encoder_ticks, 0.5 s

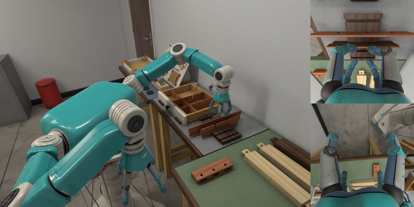R joints 96 64 -50 101 -70 115 155, 428 -247 249, 0 0 -100, 0 100 0, 126, tips 0 -73 123, 72 0 123, 0 72 123, -72 0 123. L joints 115 70 -112 85 -62 78 124, 523 362 120, -1 0 -100, -10 100 0, 36, tips 0 25 123, 25 0 123, 0 -25 123, -25 0 123. Torso joints 330. Base. Camera 679 -535 710, -45 74 -50, 88 47 -10
3139,2776,1483,3192,1253,3359,3807,126,0,-73,123,72,0,123,0,72,123,-72,0,123,3359,2850,775,3016,1343,2938,3457,36,0,25,123,25,0,123,0,-25,123,-25,0,123,330,0,0,2048

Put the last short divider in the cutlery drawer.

3139,2776,1483,3191,1253,3359,3807,126,0,-73,123,72,0,123,0,72,123,-72,0,123,3348,2837,774,3009,1337,2925,3462,34,0,23,123,22,0,123,0,-22,123,-22,0,123,330,0,0,2048
